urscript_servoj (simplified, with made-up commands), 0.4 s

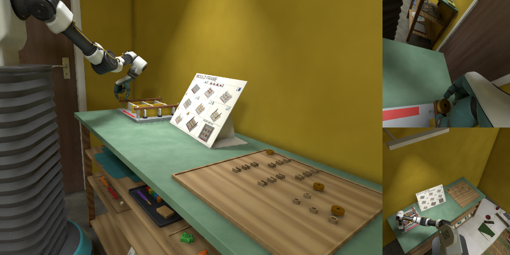R joints 40 28 58 60 -103 -91, 509 -365 875, 0 0 -100, 11 99 0, 20, tips 15 22 124, 15 72 126, 7 43 74, -10 40 66, -21 39 60. Torso joints 395. Base. Camera -1021 -608 1126, 96 -11 -27, -10 -99 5
servoj([0.7015, 0.4926, 1.0073, 1.0431, -1.7945, -1.5815])
rq_move(201)
set_thumb([0.015, 0.022, 0.124])
set_index([0.015, 0.072, 0.126])
set_middle([0.007, 0.043, 0.074])
set_ring([-0.010, 0.040, 0.066])
set_little([-0.021, 0.039, 0.060])
set_torso([0.395])
set_base([0.000, 0.000, 0.0000])

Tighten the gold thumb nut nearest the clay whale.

servoj([0.6780, 0.5037, 1.0506, 1.0611, -1.7809, -1.5289])
rq_move(227)
set_thumb([0.014, 0.029, 0.124])
set_index([0.015, 0.062, 0.125])
set_middle([0.006, 0.044, 0.074])
set_little([-0.021, 0.039, 0.059])
set_base([0.000, 0.000, 0.0002])
